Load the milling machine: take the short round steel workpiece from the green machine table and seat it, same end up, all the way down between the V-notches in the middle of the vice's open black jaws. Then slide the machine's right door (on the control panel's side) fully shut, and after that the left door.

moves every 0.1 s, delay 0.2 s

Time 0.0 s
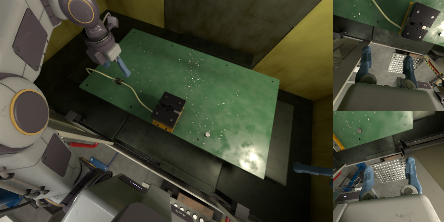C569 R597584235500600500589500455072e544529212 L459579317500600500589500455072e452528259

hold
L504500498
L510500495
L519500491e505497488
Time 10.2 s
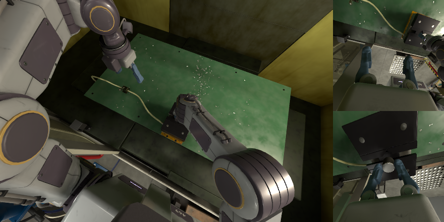C569 R515639294500600500590500455025e530553241 L465578313500600500589500455072e451526255

R501513501e504510506
R500512500e503509505
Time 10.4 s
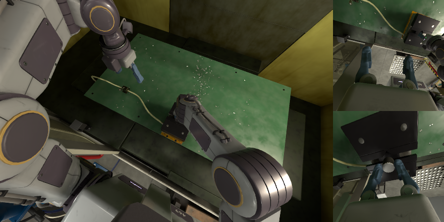C569 R515641294500600500590500455025e531554242 L465578313500600500589500455072e451526255

R500511500e501508504
R500508500
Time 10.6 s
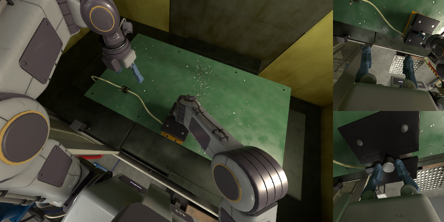C569 R515643295500600499589500455025e531556243 L466578313500600500589500455072e451526255

hold
hold
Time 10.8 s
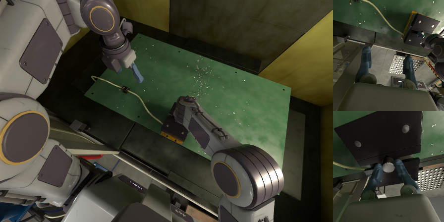C569 R515645294500600499590500455025e531557244 L465578313500600500589500455072e451526255

hold
R500501500500500500519
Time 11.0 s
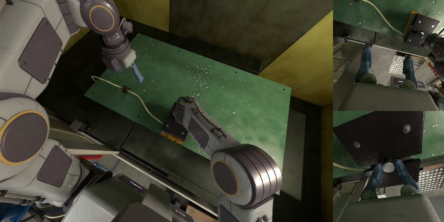C569 R515645295500600500590500455025e531557244 L466578313500600500589500455072e451526255

hold
hold
hold
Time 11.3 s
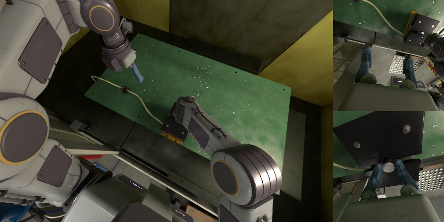C569 R515645295500600500590500455025e531557244 L466578313500600500589500455072e451526255

hold
hold
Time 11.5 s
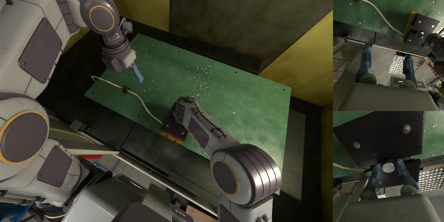C569 R515645295500600500590500455037e531557244 L466578313500600500589500455072e451526255

R500499500
R500491500
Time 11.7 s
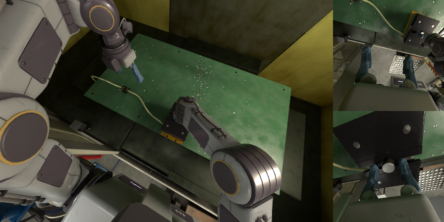C569 R515645295500600500590500455044e531557244 L466578313500600500589500455072e451526255

R501481499500500500510
R504470495
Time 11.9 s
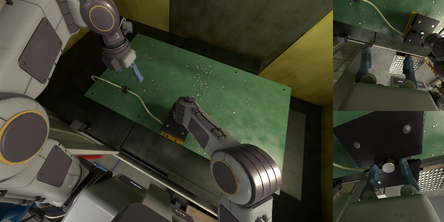C569 R515645295500600500590500455044e531557243 L465578313500600500589500455072e451526255

R508465488
R516467477
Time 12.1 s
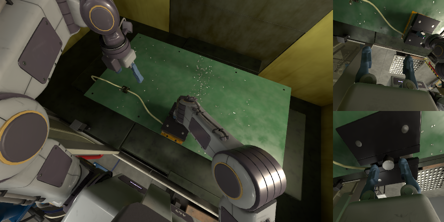C569 R515641294500600500590500455046e532554242 L465578313500600500589500455072e451526255

R524472466
R528478460
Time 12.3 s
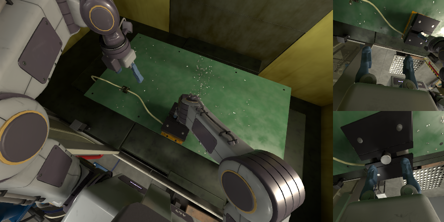C569 R517635291500600500589500455054e534548239 L465578313500600500589500455072e451526255

R528482460
R524486465
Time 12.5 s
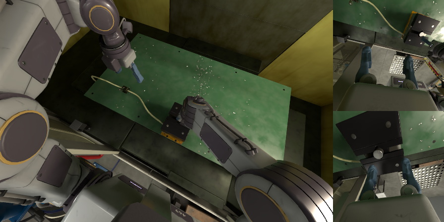C569 R522631285500600500589500455054e538543234 L466578313500600500589500455072e451526255

R518490473
R511494483
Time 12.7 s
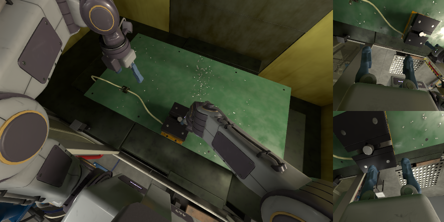C569 R526628279500600500590501456054e542538229 L465578313500600500589500455072e451526255

hold
hold
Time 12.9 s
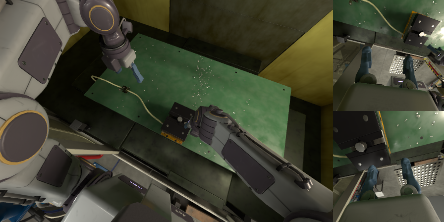C569 R529627276500600500590501456054e544536226 L465578313500600500589500455072e451526255

R501500499
hold
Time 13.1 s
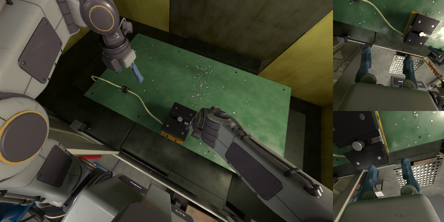C569 R529627275500600500590500455054e545536226 L465578313500600500589500455072e451526255

hold
B498500500
B493500500
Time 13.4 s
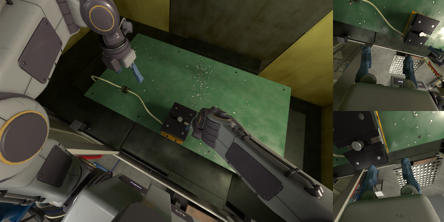C569 R529627275500600500590500455054e545536226 L465578313500600500589500455072e451526255

B485499500
B476499500
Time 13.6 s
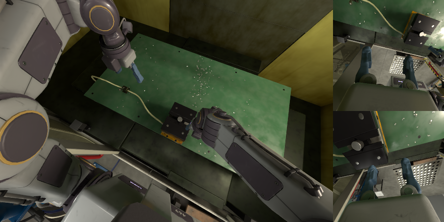C568 R529627274500600500590500455054e544536225 L465578312500600500589500455072e451526254

B467499500
B460499500
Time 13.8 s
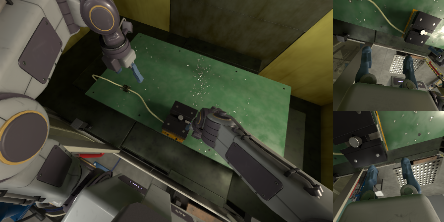C568 R533626271500600500589500454054e548535222 L470577310500600500589500454072e455525252

B454499500
B448498500
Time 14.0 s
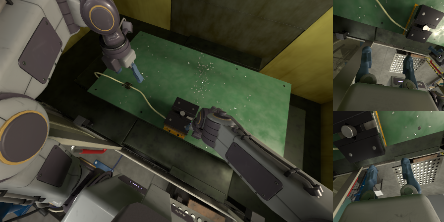C569 R535625270500600500590500455054e550534221 L471576308500600500589500455072e457524250

B443498500
B438498500
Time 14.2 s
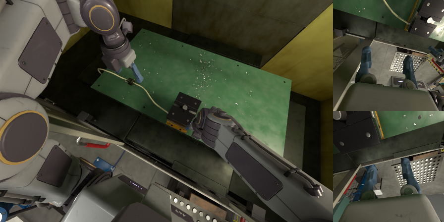C569 R530631266500600500589500455054e545540216 L466582304500600500589500455072e452530246

B434498500
B431498500
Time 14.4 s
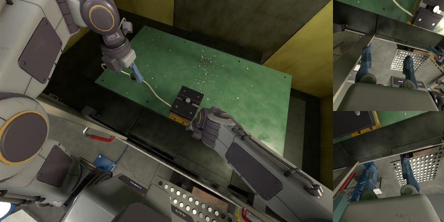C569 R531626267500600500589500455054e547535218 L468577306500600500589500455072e453525247

B429498500
B428498500
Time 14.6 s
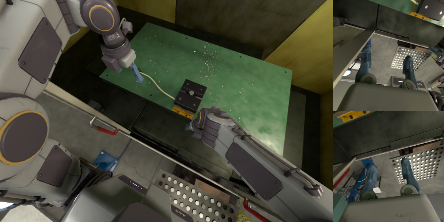C568 R527626268500600500589500454054e542535219 L464577307500600500589500454072e449525249

B428498500
B430498500
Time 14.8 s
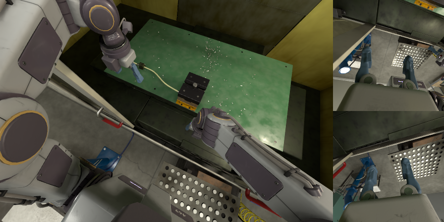C569 R532626266500600500589500455054e548535217 L469577305500600500589500455072e454525247

B432498500
B434498500
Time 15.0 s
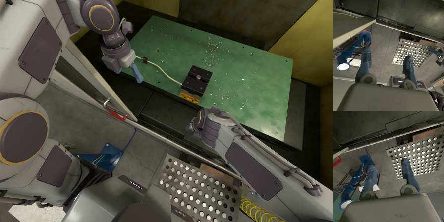C568 R528626266500600500589500455054e543535217 L465577305500600500589500455072e450525246

B438498500
B442499500
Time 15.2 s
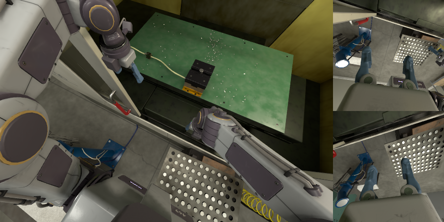C569 R530627271500600500590500456054e546536222 L466578309500600500589500455072e452525251

B448499500
B454499500
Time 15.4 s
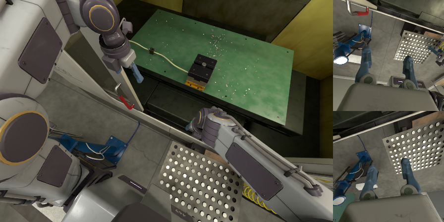C569 R530626265500600500590500456054e545535216 L466577303500600500590500455072e452525245

B461499500
B468499500
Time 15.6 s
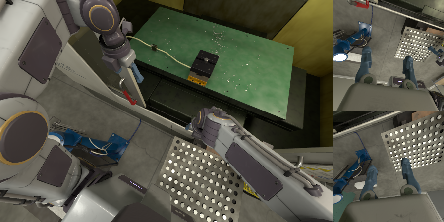C569 R530628271500600500589500455054e545537222 L466579309500600500589500455072e452527251

B476499500
B484499500
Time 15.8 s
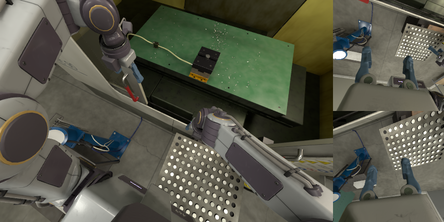C568 R533625274500600500590500455054e548534225 L469576312500600500589500455072e455524253

B493500500
hold
